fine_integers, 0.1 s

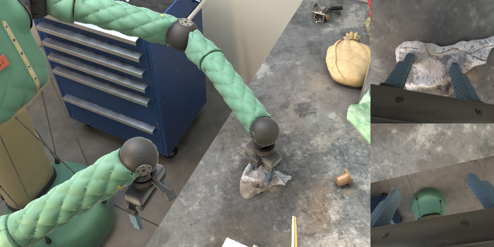R 848 -243 270, 0 0 -100, 0 -100 0, 110. L 1000 153 14, 0 0 -100, 95 -31 0, 60. Camera 1302 -731 1310, -37 56 -75, 87 48 -7
84799,-24285,26992,31401,8,-27,11000,100032,15298,1356,-25347,-18470,-12,5999

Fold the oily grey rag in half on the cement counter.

84865,-24294,26977,31407,10,-24,11000,100580,13700,1355,-27453,-15122,-16,6000
